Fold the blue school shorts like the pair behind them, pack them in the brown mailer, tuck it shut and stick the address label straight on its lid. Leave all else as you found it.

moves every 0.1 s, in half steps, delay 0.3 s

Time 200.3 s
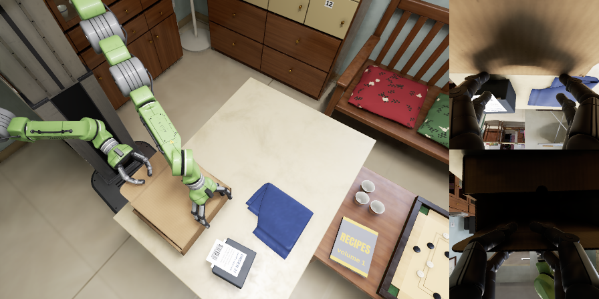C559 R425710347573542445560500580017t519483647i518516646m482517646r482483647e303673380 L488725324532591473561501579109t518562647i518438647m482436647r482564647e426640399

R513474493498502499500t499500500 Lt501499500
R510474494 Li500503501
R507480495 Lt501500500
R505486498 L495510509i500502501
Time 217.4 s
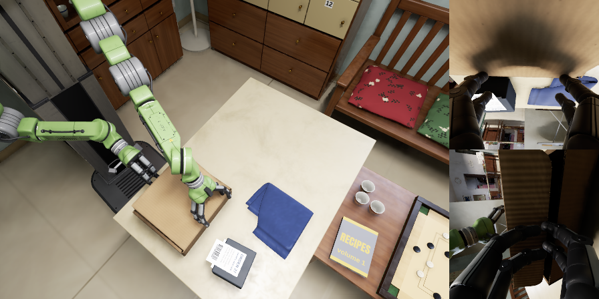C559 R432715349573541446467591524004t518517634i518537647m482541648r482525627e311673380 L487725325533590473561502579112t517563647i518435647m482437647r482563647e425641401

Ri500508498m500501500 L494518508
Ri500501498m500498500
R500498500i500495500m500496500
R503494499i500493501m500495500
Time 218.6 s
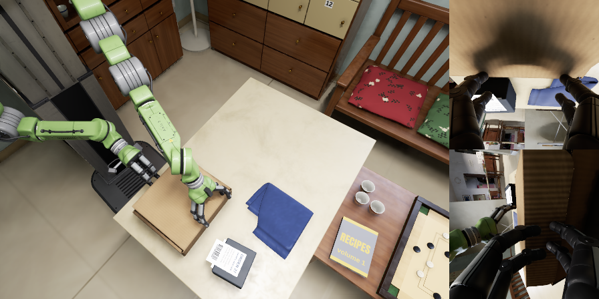C559 R433713348573541446467591524015t518517634i518548647m482546647r482525627e311673380 L487725325532591473561502579112t517564647i518436647m482437647r482563647e425641400

R511498492m500498499
R512502490m500496499
R511502492m500494499 L494520511
Ri500498501m500493500
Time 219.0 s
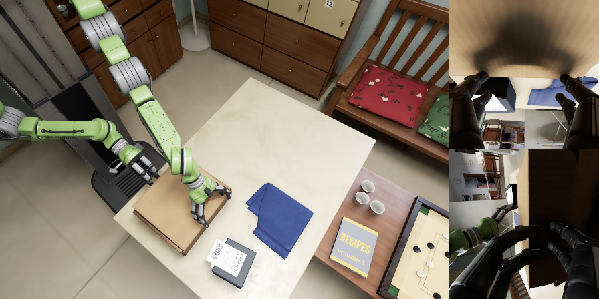C559 R434712347573541446467591524015t518517634i518548647m482549647r482525627e312673381 L487725325532591473561502579112t517564647i518436647m482437647r482563647e425641400

Ri500497501m500493500
Rm500493501
Ri500496500
R504502497m500494502
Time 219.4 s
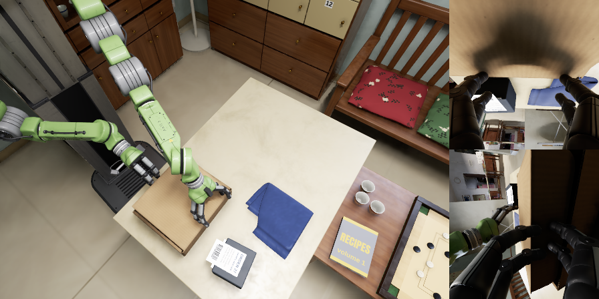C559 R435712346573541446467591524015t518517634i518548647m482548646r482525627e314673381 L487725325533591473561502579112t517563647i518436647m482437647r482563647e425641400

R503506499
R503510499i500501500m500502500
R500514500m500504499
R500498500500500500500m500506498 L494518508
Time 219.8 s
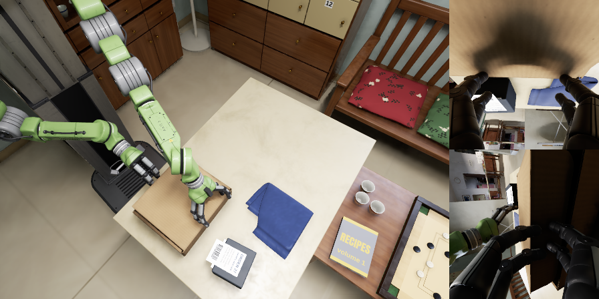C559 R435712346573541446467591524013t518517634i518546647m482546647r482525627e314673381 L487725325533591473561502579112t517563647i518436647m482437647r482563647e425641400

Ri500502500
Rm500501499
Ri500494500m500497500
Ri500490500m500497501
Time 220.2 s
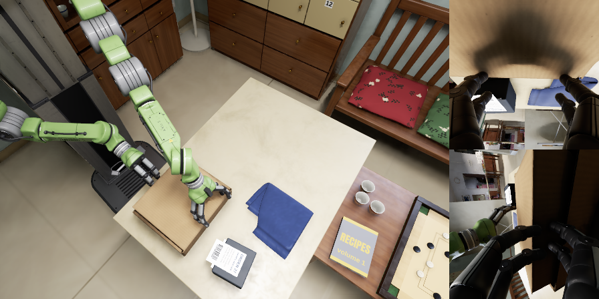C559 R435714346573541446467591524016t518517634i518549647m482550646r482525627e314673381 L487725325532591473561502579112t517564647i518436647m482437647r482563647e425641400

R502500501i500488500m500495502
R498502504i500487500m500493502
R494504506i500488500m500493502
R485506508500500500500m500492501
R476504507503500504500i500496501
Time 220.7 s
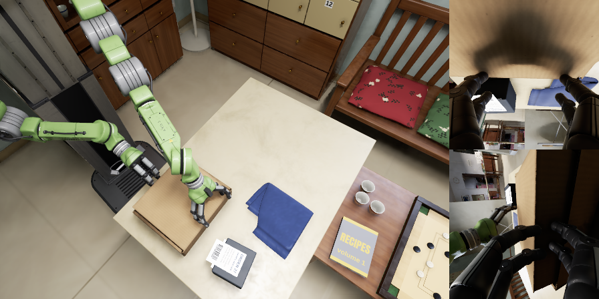C559 R435713346573542446466591525016t518517634i518549646m482550646r482525627e314673381 L487725325532591473561502579112t517564647i518436647m482437647r482563647e425641400

R477498501505500507500i500504501m500500499
R487486495507500508500i500508500m500504499
R504502502499500497500i500507500m500505499
Rm500504500
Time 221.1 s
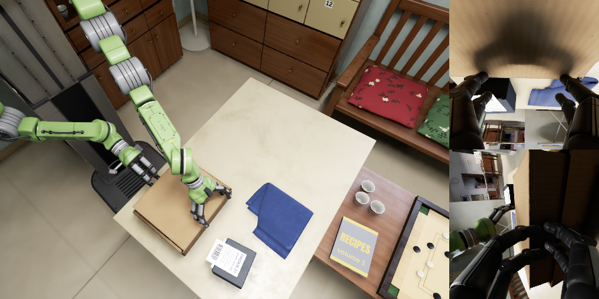C559 R432714348573543446465590525005t518517634i518539646m482542648r482525627e311673381 L487725325532591473561502579112t517564647i518436647m482437647r482563647e425641400

hold
hold
hold
R495494497501500503500t500480510i500473500m500473500r500475515
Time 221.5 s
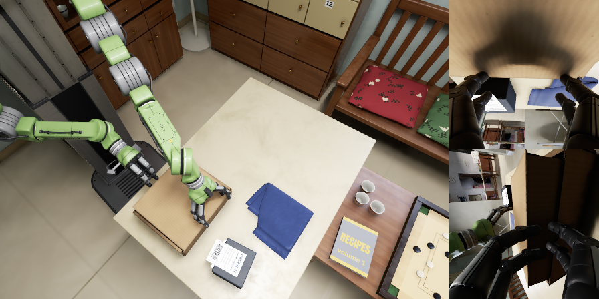C559 R431714348573544447465590526013t518517634i518546647m482546647r482525627e310673381 L487725325532591473561502579112t517564647i518436647m482437647r482563647e425641400

R491486495502500505500t500458513i500479499m500478499r500451519
R488478493504500509500t500456511i500490499m500490499r500450515
R489472492506500510500t500469504i500507499m500507499r500459506
R493470487508500511500t500476501i500515500m500515500r500472501
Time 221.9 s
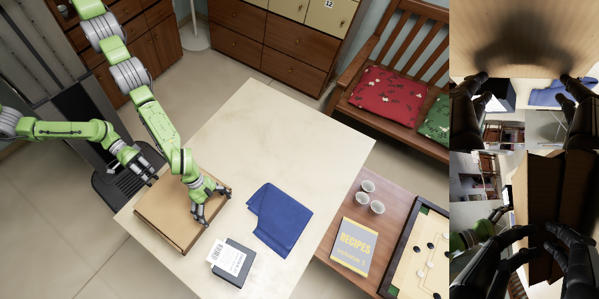C559 R431713348572545447464589526013t518505640i518534648m482535648r482513636e310673381 L487725325532591473561502579112t517564647i518436647m482437647r482563647e425641400

R499472481508500511500t500486498i500514500m500513500r500481500
R504474475508500511500t500491498i500509500m500509500
R509478471508500511500
R514484469509502509500
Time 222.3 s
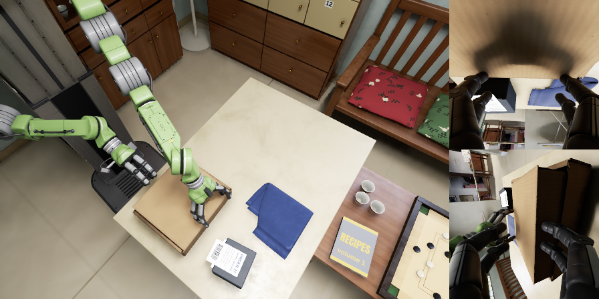C559 R429708345569552449458585530061t518461648i518538647m482538647r482463647e309671381 L487725325532591473561502579112t517564647i518436647m482437647r482563647e425641400

R516492470507502508500
R517496468505500507500
R517498468505500507500
R515502472505500507500
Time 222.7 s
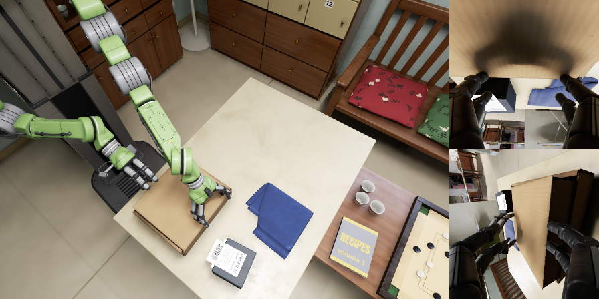C559 R431704339565560452452580535072t518456646i518544647m482544647r482456646e314671382 L487725325532591473561502579112t517564647i518436647m482437647r482563647e425641400

R512504477503500506500
R507508486503500506500
R504510493
hold
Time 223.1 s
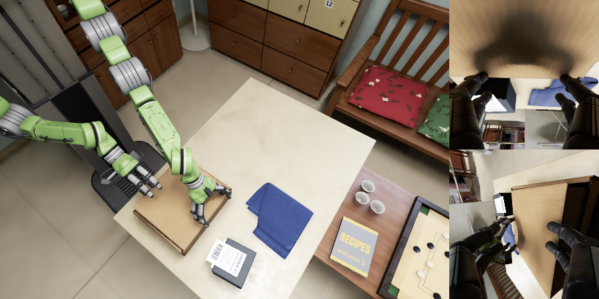C559 R434705333562565455448576538072t518456646i518544647m482544647r482456646e321670381 L487725325532591473561502579112t517564647i518436647m482437647r482563647e425641400

R500504500
hold
hold
hold
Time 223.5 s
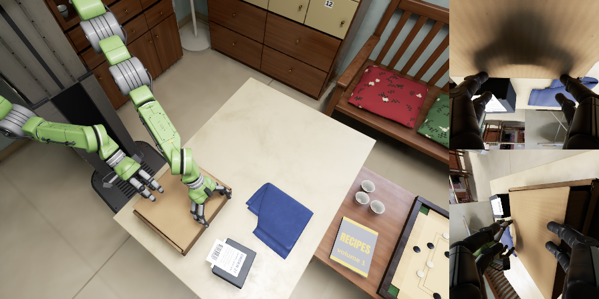C559 R435707332560566456446575539072t518456646i518544647m482544647r482456646e323670380 L487725325532591473561502579112t517564647i518436647m482437647r482563647e425641400

R500504500
R499508502
R497512501502500501500
R497512501
R497512501
R497514501 L495518509
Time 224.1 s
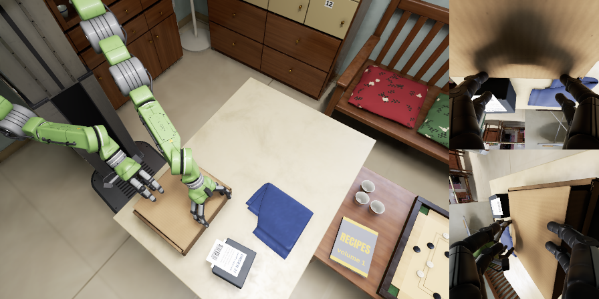C559 R435708332560567456446575539072t518456646i518544647m482544647r482456646e323670380 L487725325532591473561502579112t517564647i518436647m482437647r482563647e425641400

R497514501
R499512502
R501512503501500503500 L495516509
R502510501
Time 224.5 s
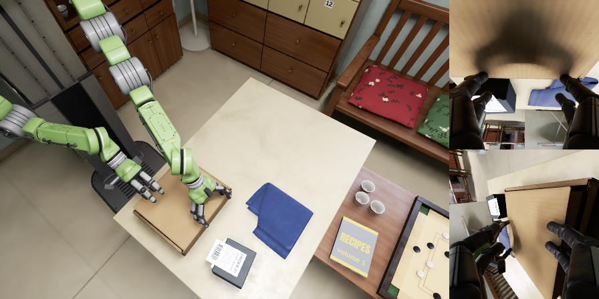C559 R434710332560567456446574539072t518456646i518544647m482544647r482456646e323671380 L487725325532591473561502579112t517564647i518436647m482437647r482563647e425641400

R500510500 L495516509
R497512501
R499512502
R499512502502500501500 L495516509
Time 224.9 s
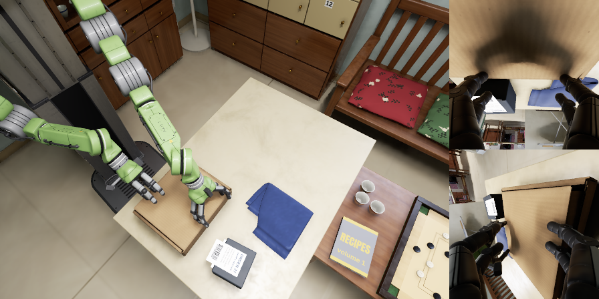C559 R434713332559568456445573540072t518456646i518544647m482544647r482456646e323671380 L487726325532591473561502579112t517564647i518436647m482437647r482563647e425641400

R499512502
R499512502 L495516509
R499512502
R500512500499500502500 L495516509
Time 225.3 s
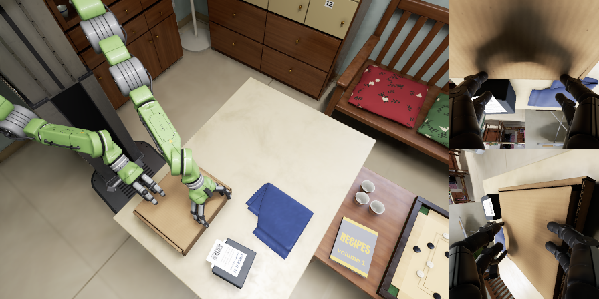C559 R434715332559568457445573540072t518456646i518544647m482544647r482456646e323671380 L487726325532591473562502579112t517564647i518435647m482437647r482563647e425641400

R500510500
R500510500 L495516509
R500510500502500501500
R502508501
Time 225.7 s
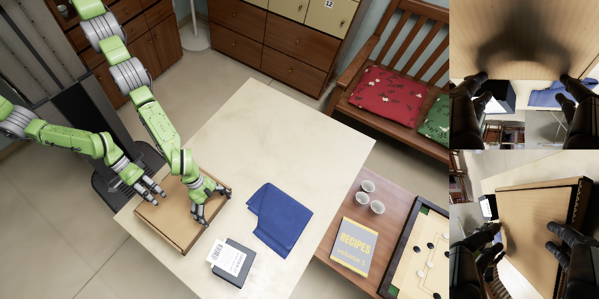C559 R434718332558569457444573540072t518456646i518544647m482544647r482456646e323671380 L487726325532591473561501579113t517564647i518435647m482437647r482563647e425641400

L495516509
R499502502
hold
hold
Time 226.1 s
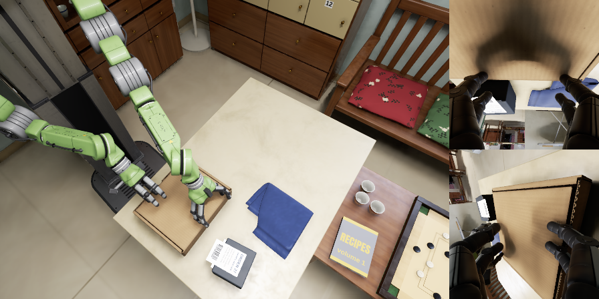C559 R434719332558570457444572541072t518456646i518544647m482544647r482456646e324672380 L487726325532591473562501579113t517564647i518435647m482437647r482563647e425641400

Rm500502499
R500502500
R500504500i500502500
R500504500m500502500
R499506502
R499506502
R500506500m500502501 L496516507
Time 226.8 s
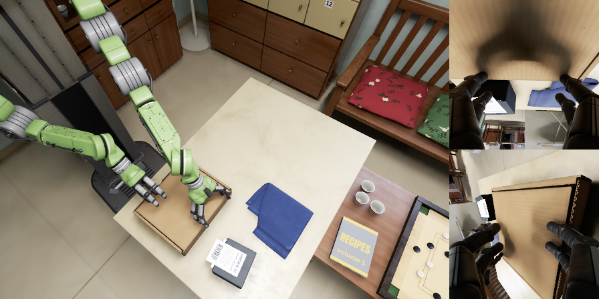C559 R434720332558569457444572541071t518456646i518543647m482544646r482456646e324672380 L487726325532591473561501579113t517564647i518435647m482437647r482563647e425641400

R500506500
R500506500
Ri500503500
R500500500
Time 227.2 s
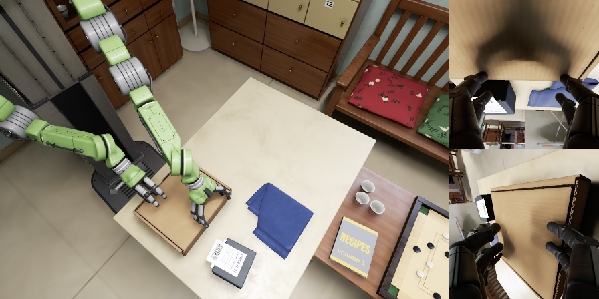C559 R434721332558569457444572541072t518456646i518544647m482544646r482456646e324672380 L487726325532591473562501579113t517564647i518435647m482437647r482563647e425641400

L495518509
Rm500503500
Rm500503500
hold
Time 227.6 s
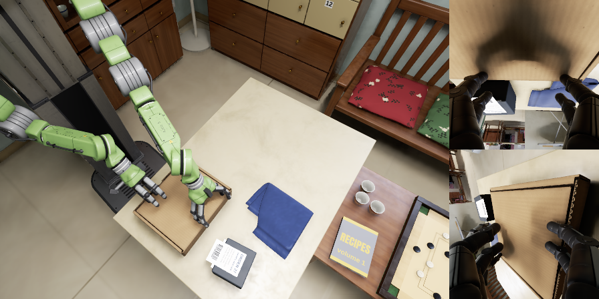C559 R434721332558570458444572541072t518456646i518544647m482544647r482456646e324672380 L487726325532591473562501579113t517564647i518435647m482437647r482563647e425641400

hold
R500494500t500505500i500496500m500496500r500505500
R500488500t500511500i500490500m500490500r500511500
R501478498t500512500i500488500m500488500r500512500 L495520509
R501472498498500499500t500512500i500488500m500488500r500512500
R497470496499502497500t500512500i500488500m500488500r500512500 L493520510
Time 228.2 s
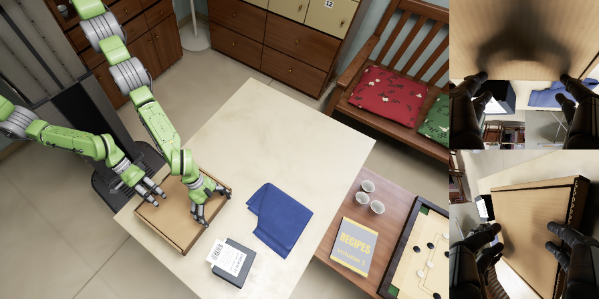C559 R434720332558570457444572541068t518459646i518543647m482542647r482458646e324672380 L487726325532591473562501579113t517564647i518435647m482437647r482563647e425641400

R495472497499502497500t500510500i500488500m500488500r500512500 L492522511
R494474494497500496500t500503499i500494499m500494499r500505499 L488522514
R492474494t500510497i500484495m500484495r500515495 L484522517
R493472492497500496500t500502500i500497500m500497500r500502500 L477524522
